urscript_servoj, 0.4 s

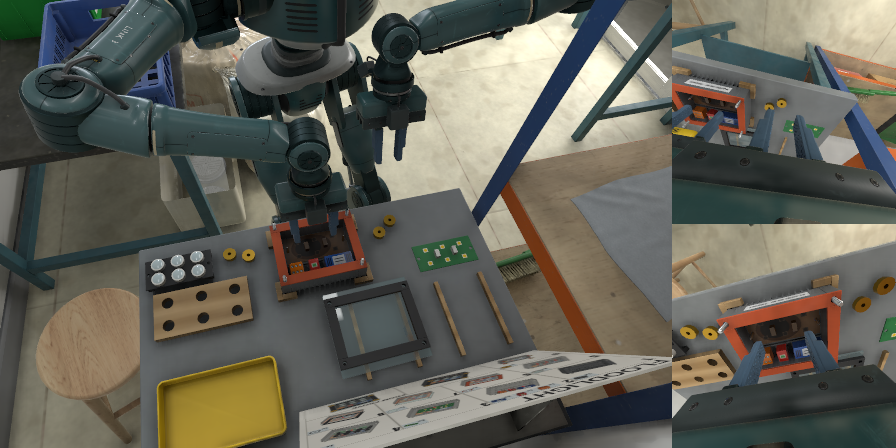R joints 99 46 -110 118 -99 74 -95, 419 -178 74, 13 -2 -99, 21 98 0, 57. L joints 101 19 -99 123 -101 80 -87, 361 2 137, 29 -8 -96, 22 97 -1, 28. Torso joints 374. Base. Camera 759 -321 738, -44 24 -86, 44 90 3
servoj([1.7257, 0.8057, -1.9207, 2.0583, -1.7275, 1.2925, -1.6577]) # right
rq_move(124) # right
servoj([1.7685, 0.3300, -1.7246, 2.1381, -1.7641, 1.3900, -1.5260]) # left
rq_move(189) # left
set_torso([0.374])
set_base([0.000, 0.000, 0.0000])

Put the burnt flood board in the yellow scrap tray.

servoj([1.6460, 0.7850, -1.9551, 2.0266, -1.8143, 1.2341, -1.6373]) # right
set_base([0.000, 0.000, -0.0003])
